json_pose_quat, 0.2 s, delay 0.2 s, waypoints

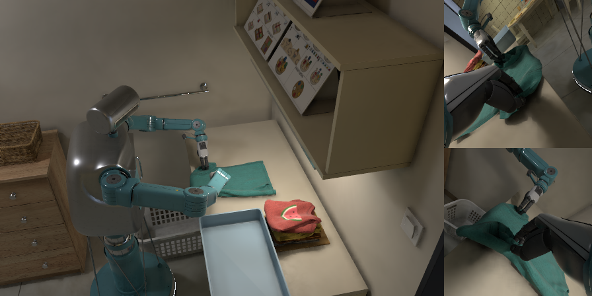R 493 8 48, 0 13 -99, 6 99 13, 2, tips 16 41 122, 20 57 125, 4 58 124. L 475 230 14, 1 -11 -99, -7 99 -11, 1, tips 16 -41 122, 20 -57 124, 4 -57 124. Base. Camera 270 -1426 1378, 15 79 -60, 98 -21 -3
{"right": {"position": [0.493, 0.008, 0.048], "rotation": [0.000, 0.030, 0.997, 0.066], "gripper": 0.002, "thumb": [0.016, 0.041, 0.122], "index": [0.020, 0.057, 0.125], "middle": [0.004, 0.058, 0.124]}, "left": {"position": [0.475, 0.230, 0.014], "rotation": [0.002, -0.037, 0.998, -0.054], "gripper": 0.001, "thumb": [0.016, -0.041, 0.122], "index": [0.020, -0.057, 0.124], "middle": [0.004, -0.057, 0.124]}, "base": [0.000, 0.000, 0.000]}

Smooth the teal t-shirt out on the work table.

{"right": {"position": [0.493, -0.004, 0.035], "gripper": 0.000, "thumb": [0.017, 0.052, 0.118], "index": [0.020, 0.048, 0.121], "middle": [0.004, 0.056, 0.123]}, "left": {"thumb": [0.017, -0.050, 0.118], "index": [0.020, -0.049, 0.121], "middle": [0.004, -0.054, 0.122]}}
